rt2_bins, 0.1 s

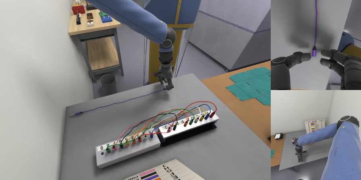R 526 23 39, -7 12 -99, -87 -50 0, 25, tips 0 -24 159, 15 23 160, -15 23 160. Base. Camera 1154 -40 652, -66 -17 -73, -19 98 -5

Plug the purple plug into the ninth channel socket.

0 129 128 125 128 128 128 213 128 128 128 128 128 128 128 128 128 128 128 128
